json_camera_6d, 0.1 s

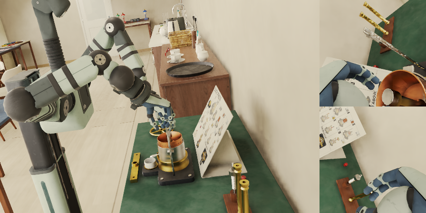R 5 56 945, 15 93 35, 90 -27 34, 19, tips 13 23 104, 20 55 105, 5 55 105, -8 34 55. L 32 90 1352, 27 90 33, -67 -7 74, 39, tips 12 -14 104, 20 -65 106, 5 -65 105, -9 -34 56. Base. Camera 759, -15 -93 -34
{"right": {"position": [0.005, 0.056, 0.945], "rotation": [-0.411, -0.262, 0.873, 0.899, -0.274, 0.341], "gripper": 0.019, "thumb": [0.013, 0.023, 0.104], "index": [0.020, 0.055, 0.105], "middle": [0.005, 0.055, 0.105], "ring": [-0.008, 0.034, 0.055]}, "left": {"position": [0.032, 0.090, 1.352], "rotation": [-0.691, 0.421, -0.588, -0.671, -0.071, 0.738], "gripper": 0.039, "thumb": [0.012, -0.014, 0.104], "index": [0.020, -0.065, 0.106], "middle": [0.005, -0.065, 0.105], "ring": [-0.009, -0.034, 0.056]}, "base": [0.000, 0.000, 0.000]}

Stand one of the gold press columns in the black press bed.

{"right": {"position": [0.011, 0.057, 0.946], "rotation": [-0.411, -0.262, 0.873, 0.899, -0.275, 0.341], "gripper": 0.021, "thumb": [0.013, 0.021, 0.104], "index": [0.020, 0.057, 0.105], "middle": [0.005, 0.057, 0.105], "ring": [-0.008, 0.034, 0.055]}, "left": {"position": [0.031, 0.082, 1.353], "rotation": [-0.685, 0.423, -0.594, -0.677, -0.069, 0.732], "gripper": 0.039, "thumb": [0.013, -0.014, 0.104], "index": [0.020, -0.065, 0.106], "middle": [0.005, -0.065, 0.105], "ring": [-0.009, -0.034, 0.056]}, "base": [0.000, 0.000, 0.000]}
